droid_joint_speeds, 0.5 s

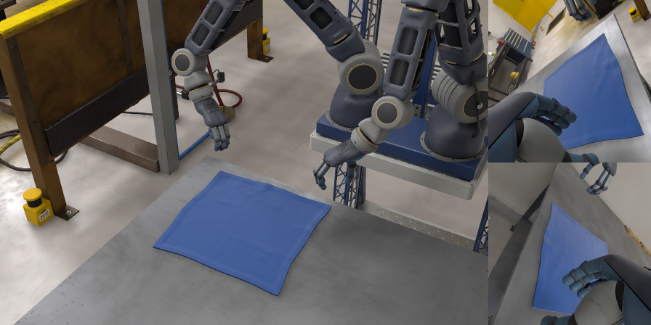R joints 60 34 6 112 34 59 -142, 487 -399 897, 0 0 -100, 44 90 0, 44, tips 13 13 105, 18 69 106, 3 71 105, -10 69 102. L joints -42 15 -27 143 104 30 -137, 518 -46 924, 0 0 -100, -55 84 0, 45, tips 13 -13 105, 18 -69 106, 4 -71 105, -10 -70 102. Torso joints 510. Camera 1534 368 1779, -67 -44 -60, -53 85 -2

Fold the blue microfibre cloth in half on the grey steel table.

[-0.19, 0.21, 0.11, -0.13, -0.37, 0.10, -0.25, 0.62, 0.001, 0.012, 0.000, 0.000, -0.012, 0.000, 0.000, -0.017, 0.000, 0.000, -0.012, 0.000, -0.01, 0.43, 0.14, -0.10, 0.01, 0.37, -0.54, 0.62, 0.001, -0.009, 0.000, 0.000, 0.013, -0.001, 0.000, 0.017, -0.001, 0.000, 0.012, 0.000, 0.000]
